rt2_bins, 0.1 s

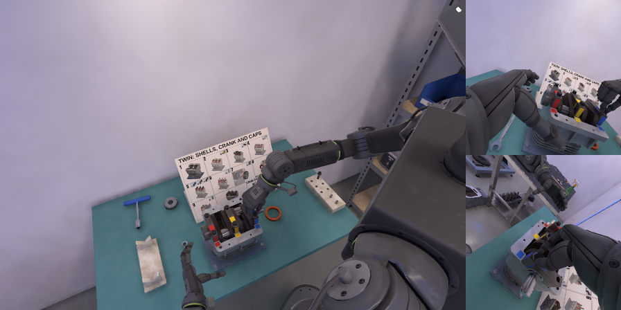R 403 -4 225, 0 0 -100, 30 96 0, 3, tips 11 28 105, 15 50 106, 6 38 58, -9 35 52, -18 34 47. L 416 206 227, 13 -92 -36, -98 -7 -20, 81, tips 12 25 95, 18 -104 95, 3 -104 96, -10 -104 93, -24 -101 75. Base. Camera 138 363 976, 48 -50 -72, -75 -66 -4

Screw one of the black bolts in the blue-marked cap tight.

0 128 128 128 128 128 128 255 128 128 128 128 128 128 128 128 128 128 128 128 128 128 128 128 128 128 128 128 128 0 128 128 128 128 128 128 128 128 128 128 128 128 128 128 128 128 128 128
